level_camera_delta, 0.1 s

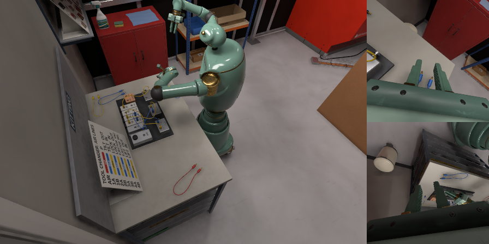R -85 866 1581, -23 90 -37, 86 1 -52, 26. L -187 1043 1243, -53 60 60, 64 -18 75, 28. Base. Camera 2020, 0 80 60, 100 0 0

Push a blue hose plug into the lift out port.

R500500500 L506547512490512514500 B500500500
